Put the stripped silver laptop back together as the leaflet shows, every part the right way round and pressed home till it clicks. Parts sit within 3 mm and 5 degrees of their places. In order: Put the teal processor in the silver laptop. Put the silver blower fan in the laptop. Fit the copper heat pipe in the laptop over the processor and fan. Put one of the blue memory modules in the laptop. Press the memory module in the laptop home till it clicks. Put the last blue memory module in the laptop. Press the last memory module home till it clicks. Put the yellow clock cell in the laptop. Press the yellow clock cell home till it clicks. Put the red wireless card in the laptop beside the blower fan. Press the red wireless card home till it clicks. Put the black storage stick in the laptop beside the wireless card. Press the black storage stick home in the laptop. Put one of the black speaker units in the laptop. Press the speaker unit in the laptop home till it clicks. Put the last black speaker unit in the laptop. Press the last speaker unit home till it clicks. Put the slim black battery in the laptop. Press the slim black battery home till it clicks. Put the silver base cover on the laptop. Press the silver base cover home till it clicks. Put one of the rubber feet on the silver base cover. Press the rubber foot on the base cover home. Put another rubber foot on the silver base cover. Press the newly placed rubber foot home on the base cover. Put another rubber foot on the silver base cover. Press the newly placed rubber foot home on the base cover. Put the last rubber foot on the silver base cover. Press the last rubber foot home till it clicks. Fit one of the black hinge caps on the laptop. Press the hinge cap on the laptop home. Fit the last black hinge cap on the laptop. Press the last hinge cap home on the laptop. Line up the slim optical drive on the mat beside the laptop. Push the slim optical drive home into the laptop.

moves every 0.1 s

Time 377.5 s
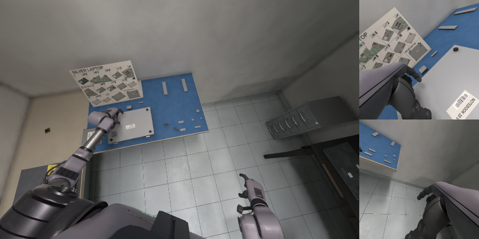C569 R587681227500600500532500595056t515498624i525595626m505544574r489540566l473538560e566617125 L395705334502600493497493400042t515492625i524413626m505457574r489460566l473462559e387631236 E519569

L563500496502530497500t500497500i499509500
L564500496502531498500t500497500i500504500
L563500496502530498500t500498500i500502500
L564501495502530498500t500498500i500501500
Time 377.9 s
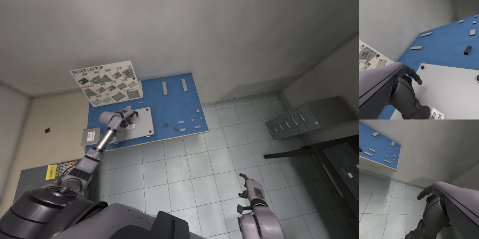C569 R587681227500600500532500595056t515498624i525595626m505544574r489540566l473538560e566617125 L421705333501600495456496411034t515488625i523420626m505457574r489460566l473462559e397638236 E519569

L563501496502530498500i500504500
L563501496502530498500t500492499i499511498m500500498r500500498l500500499
L563500496502530499500t500499500i500499500m500499500r500500501l500500501
L563500496502530499500i500496500m500500501r500500501l500500501
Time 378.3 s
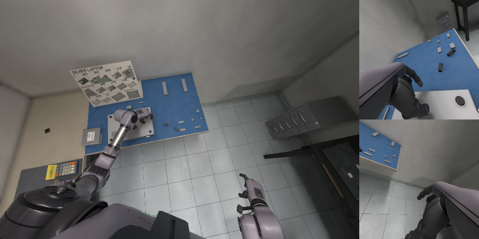C569 R587681227500600500532500595056t515498624i525595626m505544574r489540566l473538560e566617125 L444706331502600498426500433026t515483624i523428625m505457573r489460565l473462559e414645240 E519569

L563501496501530499500m500500501
L559503496501528499500
L551506497501524500500l500500499
L535513497501517500500
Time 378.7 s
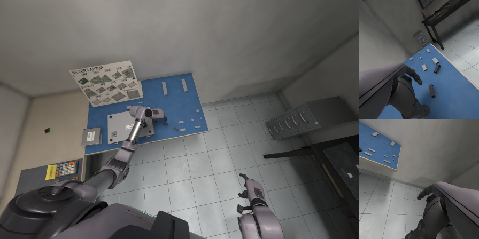C569 R587681227500600500532500595056t515498624i525595626m505544574r489540566l473538560e566617125 L471707329502600500404501471031t515486625i523422625m505457574r489460566l473462560e433648247 E519569

L520518498500509500500
L506514499500503500500
L501505500
hold
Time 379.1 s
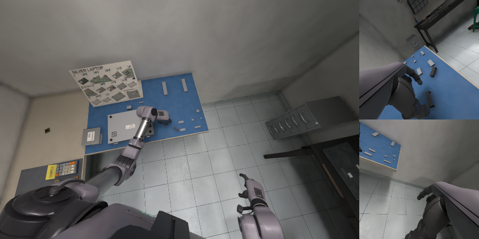C569 R587681227500600500532500595056t515498624i525595626m505544574r489540566l473538560e566617125 L476712329502600500402502480031t515486625i523422625m505457574r489460566l473462559e439648250 E519569

L500500500500500500500
L500502500
L499509501500501500500
L499517501
